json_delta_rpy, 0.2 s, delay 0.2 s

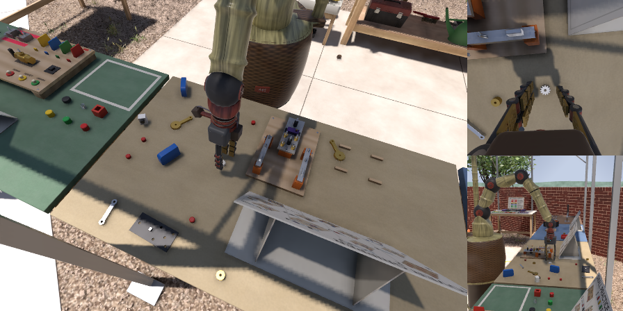R 554 -124 886, 0 0 -100, 93 -36 0, 49. Base. Camera 950 -89 1501, -55 -1 -83, -7 100 4

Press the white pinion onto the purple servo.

{"arm": {"position": {"x": -0.5, "y": -0.1, "z": -1.5}, "grip": 0.27}}
